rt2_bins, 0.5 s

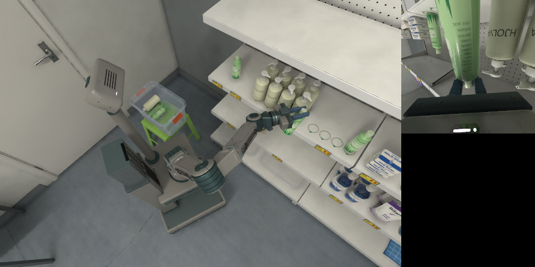R 654 -148 1076, 96 -28 6, 28 96 -9, 24. Base. Camera 83 -446 1890, 13 45 -88, 90 -43 -9

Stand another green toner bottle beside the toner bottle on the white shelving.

0 186 63 129 133 87 101 255 128 128 128
